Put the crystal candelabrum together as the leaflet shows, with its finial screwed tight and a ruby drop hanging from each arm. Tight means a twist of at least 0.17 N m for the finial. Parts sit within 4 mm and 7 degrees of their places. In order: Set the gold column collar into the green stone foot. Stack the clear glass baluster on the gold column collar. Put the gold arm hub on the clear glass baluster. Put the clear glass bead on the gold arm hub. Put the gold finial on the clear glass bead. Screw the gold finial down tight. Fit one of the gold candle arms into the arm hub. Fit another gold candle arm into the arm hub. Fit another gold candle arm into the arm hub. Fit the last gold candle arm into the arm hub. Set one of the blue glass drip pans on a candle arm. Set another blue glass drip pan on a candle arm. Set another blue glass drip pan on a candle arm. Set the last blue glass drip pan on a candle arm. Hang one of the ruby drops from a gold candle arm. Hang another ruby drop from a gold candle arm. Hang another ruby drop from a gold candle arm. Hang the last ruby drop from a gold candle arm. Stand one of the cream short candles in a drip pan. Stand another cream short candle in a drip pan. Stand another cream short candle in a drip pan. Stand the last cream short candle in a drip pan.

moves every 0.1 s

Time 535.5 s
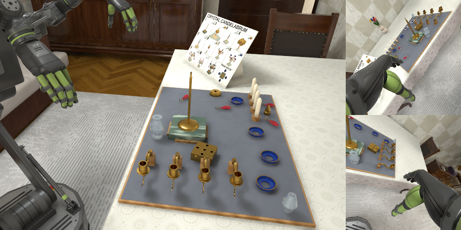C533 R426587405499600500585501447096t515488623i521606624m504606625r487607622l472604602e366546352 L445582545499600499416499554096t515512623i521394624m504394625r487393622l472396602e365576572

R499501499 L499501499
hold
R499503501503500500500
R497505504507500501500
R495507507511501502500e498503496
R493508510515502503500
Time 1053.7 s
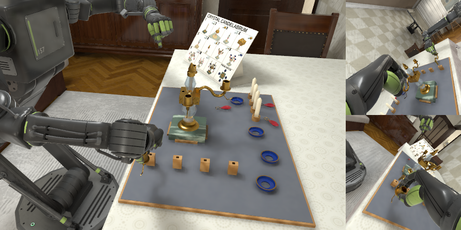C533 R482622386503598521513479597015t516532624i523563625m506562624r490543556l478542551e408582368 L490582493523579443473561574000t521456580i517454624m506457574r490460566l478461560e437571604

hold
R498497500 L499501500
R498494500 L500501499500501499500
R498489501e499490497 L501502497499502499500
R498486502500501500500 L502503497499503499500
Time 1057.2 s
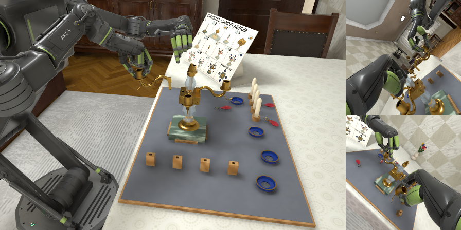C533 R475590446520598501597480511015t516533624i523563625m505562624r490543556l478542551e415568371 L507590474505569428521570568000t521456580i517454624m506457574r490460566l478461560e457592574

R503498520500512500500e529487528 L504502495499504498500
R505500519499511500500 L504502495499504498500
R509503518499509500500 L504503494500504499500
R512505516500508500500 L504503494500504499500
R513506513500507500500 L504503494499504498500
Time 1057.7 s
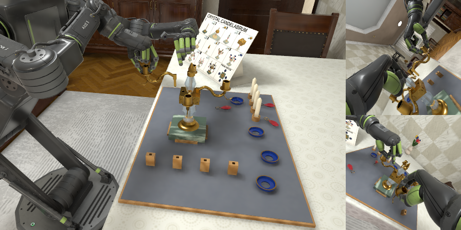C533 R480590456519598496598480493015t513532624i524561625m505562624r490543556l478542551e429565385 L509591471501568426528570565000t521456580i517454624m506457574r490460566l478461560e460593567

R512506511500506500500t504528488 L503502495499503498500
R509505508500504499500 L501502497500502499500
R505503504500502499500 L500501498
R502502501 L499501498
hold
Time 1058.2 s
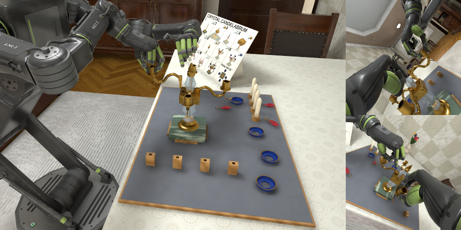C533 R484592459519598495597480488015t514532624i524562625m505562624r490543556l478542551e433566391 L511592470500567426531570564000t521456580i517454624m506457574r490460566l478461560e462593564

hold
R498500499
L499501500
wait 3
R500501499500501500500
R500503499500501499500
R500504499501501499500
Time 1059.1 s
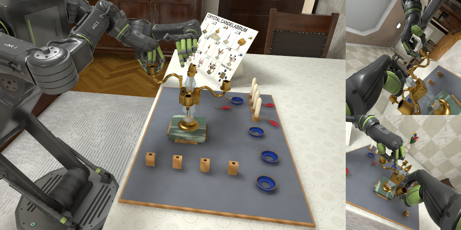C533 R484592459520598495597480487015t514532624i524562625m505562624r490543556l478542551e433566391 L511592470500567426531570564000t521456580i517454624m506457574r490460566l478461560e462593564

R500504498501501499500t505528488i497486494
R501503497501501498500
R501503498501501498500
R501503498501501499500
R501503499501501499500
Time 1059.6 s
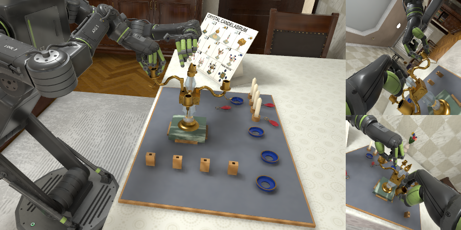C533 R485594458521598496596478485015t515532624i523562624m505561624r490543556l478542551e432568390 L511592470500567426531570564000t521456580i517454624m506457574r490460566l478461560e462593564

hold
hold
hold
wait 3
R498501500500499500500
R498501500500498500500
